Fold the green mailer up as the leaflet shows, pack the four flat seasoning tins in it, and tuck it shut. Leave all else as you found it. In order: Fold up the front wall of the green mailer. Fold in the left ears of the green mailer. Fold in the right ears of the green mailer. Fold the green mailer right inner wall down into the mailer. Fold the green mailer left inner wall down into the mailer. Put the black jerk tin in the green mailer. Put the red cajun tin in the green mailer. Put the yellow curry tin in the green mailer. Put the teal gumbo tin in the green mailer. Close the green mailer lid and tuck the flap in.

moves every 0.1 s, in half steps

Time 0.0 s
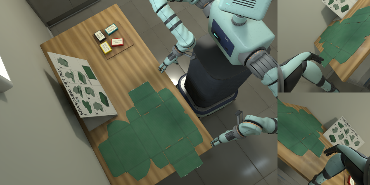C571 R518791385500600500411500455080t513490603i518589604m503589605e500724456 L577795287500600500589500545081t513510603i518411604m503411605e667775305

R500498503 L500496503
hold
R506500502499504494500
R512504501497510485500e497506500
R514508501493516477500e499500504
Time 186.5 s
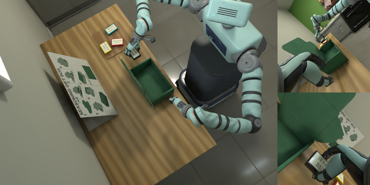C571 R470798411500600500417500445046t513508605i518567605m503567605e489770498 L524793332485598515568521430036t513485604i518437605m503436605e612784304

R581496429
R576500423
R568500416
R559498412
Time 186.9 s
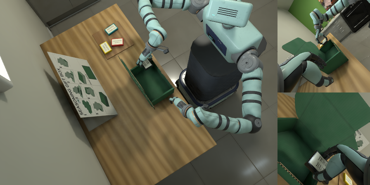C571 R486798394500600500416500446046t513508605i518567605m503567605e487766478 L525793332485598515568521430036t513485604i518437605m503436605e612784304

R556498409500500500500
R553500410e519500398
R548508413e525512400
R543520422
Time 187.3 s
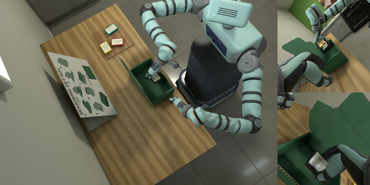C571 R497800373500600501416501446046t513508605i518567605m503567605e491765456 L525793331485598515568521430036t513485604i518437605m503436605e612784304

R531546448497500500500
R517572478
R507580495
R499572502
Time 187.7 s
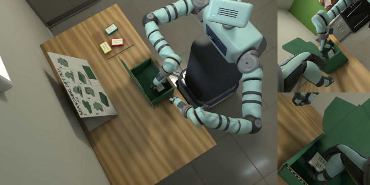C571 R502814365500600501416500446046t513508605i518567605m503567605e494773448 L525793332485598515568521430036t513485604i518437605m503436605e612784304

R499552504
R502530504
R500512503
R500502503
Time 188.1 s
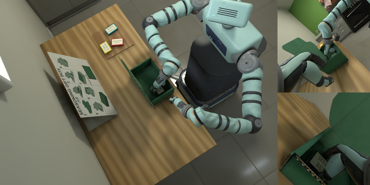C571 R502822365500600500416500446046t513508605i518567605m503567605e493778448 L525793332485598515568521430036t513485604i518437605m503436605e612784304

hold
hold
R500498503
hold
R500498503
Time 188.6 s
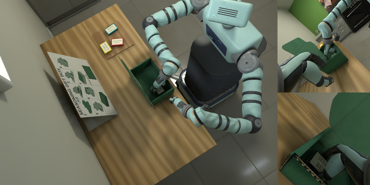C571 R502822365500600500416500446046t513508605i518567605m503567605e493778448 L525793332485598515568521430036t513485604i518437605m503436605e612784304

hold
R500496503
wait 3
Rt501521497i499487498m501491499
Rt500510499i499494499m500496499
Rt500499500i501500500m499500500
Ri500501500m500501500
Rt500499500i500502500m500502500
Rt500499500i500502500m500503500
Rt500497500i500503500m500504500
Rt500492500i500510500m500510500
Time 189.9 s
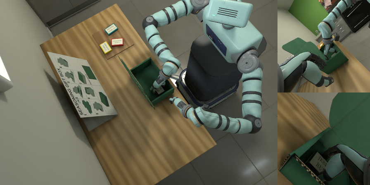C571 R502822365500600500416500446053t513505605i518570605m503571605e493778448 L525793332485598515568521430036t513485604i518437605m503436605e612784304

Rt500493500
Rt500497500
hold
R500482503
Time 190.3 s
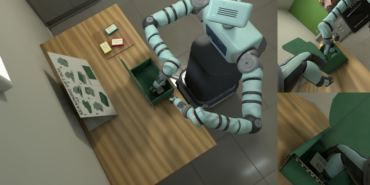C571 R502822365500600500416500446067t513499605i518579605m503579605e493778448 L525793331485598515568521430036t513485604i518437605m503436605e612784304

R500458503
R502432501
R503412502
R494412521
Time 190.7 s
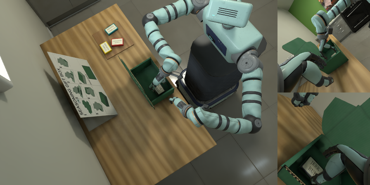C571 R502809365500600500416500446067t513499605i518579605m503579605e494770448 L525793331485598515568521430036t513485604i518437605m503436605e612784304

R478424547
R466452570
R457480583
R454496591 L500496503
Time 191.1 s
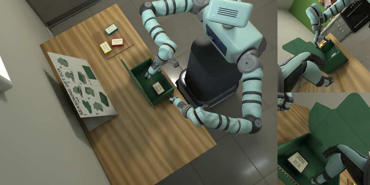C571 R495798378500600499416499446067t513499605i518579605m503579605e490764462 L525793332485598515568521430036t513485604i518437605m503436605e612784304

R452498590e481520589
R452500590
R451502588
R451500578501492498500
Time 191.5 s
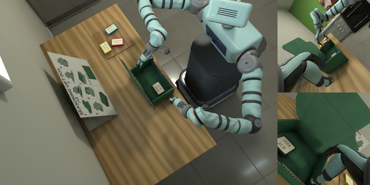C571 R484798398500600499416499446067t513499605i518579605m503579605e487767483 L525793331485598515568521430036t513485604i518437605m503436605e612784304

R451500566501476498500
R447500560502466501500
R446498559502464501500
R447498558500464500500
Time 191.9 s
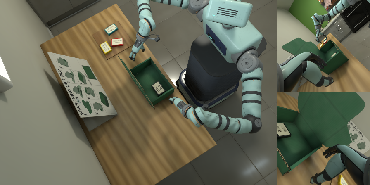C571 R473799411500600500430500428067t513499605i518579605m503579605e489773501 L524793332485598515568521430036t513485604i518437605m503436605e612784304

R447498558500464500500
R447498558500464500500
R447498558500464500500
R449498559500464500500
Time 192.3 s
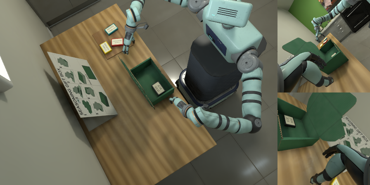C571 R462799422501600500450500414067t513499605i518579605m503579605e493776512 L525793332485598515568521430036t513485604i518437605m503436605e612784304

R450498557502462501500
R448500556502462501500
R449502554500464500500
R448506556500464500500
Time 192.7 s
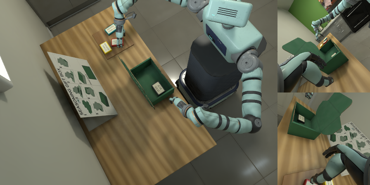C571 R449799437501600499480500402067t513499605i518579605m503579605e494779514 L524793332485598515568521430036t513485604i518437605m503436605e612784304

R447510558502464501500
R456532547500470503500
R470562532500478503500
R485556519502488501500
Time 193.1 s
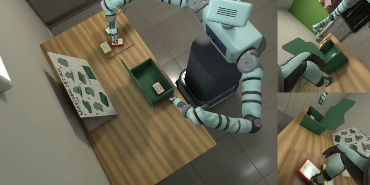C571 R440805446501600499501499400067t513499605i518579605m503579605e493784511 L524793332485598515568521430036t513485604i518437605m503436605e612784304

R497524508
hold
R503496500502500501500
R503496500
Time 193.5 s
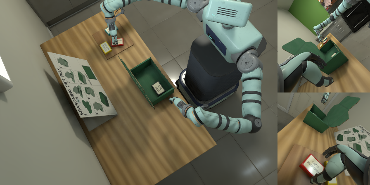C571 R438811448500600500504500400067t513499605i518579605m503579605e492785511 L525793332485598515568521430036t513485604i518437605m503436605e612784304

hold
R503512500
R501536498500502500500
R501544498
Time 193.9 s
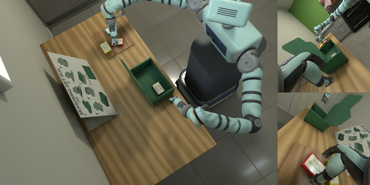C571 R438815447500600500504500400067t513499605i518579605m503579605e493787511 L524793332485598515568521430036t513485604i518437605m503436605e612784304

R503538500
R503524502
R503508502
hold
